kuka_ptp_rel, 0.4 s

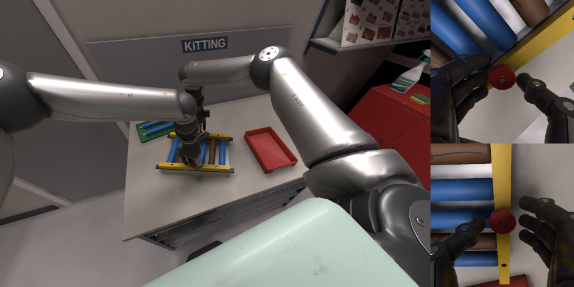R joints 103 16 -121 64 -70 24 162, 657 -172 950, -1 0 -100, 92 -40 -1, 39, tips 0 -29 145, 23 27 146, 0 27 146, -23 27 146. L joints 110 -6 -117 89 -61 20 -157, 483 -82 952, 0 0 -100, -95 -30 0, 32, tips 0 26 145, 23 -24 146, 0 -24 146, -23 -24 146. Torso joints 756. Base. Head -23 49. Camera 128 -32 1479, 60 -26 -76, -40 -92 0

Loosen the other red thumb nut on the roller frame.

R: PTP_REL {A1 -0.06, A2 -0.13, A3 -0.07, A4 -0.25, A5 0.01, A6 0.11, A7 -0.11}
R: GRIP(39.9)
L: PTP_REL {A1 -2.47, A2 0.71, A3 2.89, A4 -1.31, A5 -3.87, A6 -1.63, A7 17.94}
L: GRIP(9.8)
L: SET_thumb({thumb_x 0.0, thumb_y -28.2, thumb_z -15.6})
L: SET_index({index_x 0.0, index_y 13.4, index_z -5.5})
L: SET_middle({middle_x 0.0, middle_y 13.6, middle_z -5.8})
L: SET_ring({ring_x 0.0, ring_y 13.4, ring_z -5.5})
